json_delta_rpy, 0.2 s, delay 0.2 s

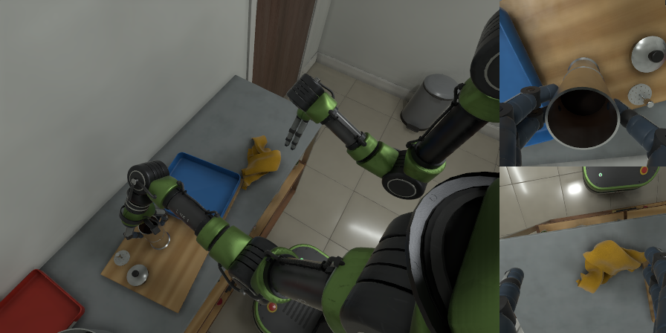R 398 -270 223, 0 0 -100, 0 100 0, 126, tips 0 -75 146, 12 74 147, -12 74 147. L 590 265 135, -2 -2 -100, 18 98 -2, 50, tips 0 35 144, 12 -33 146, -12 -31 146. Base. Camera 201 342 978, 28 -44 -85, -80 -60 4

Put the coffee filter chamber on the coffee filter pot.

{"left": {"position": {"x": 0.0, "y": -0.2, "z": -1.6}, "grip": 0.28, "index": {"index_x": 0.0, "index_y": 0.9, "index_z": -1.0}}}
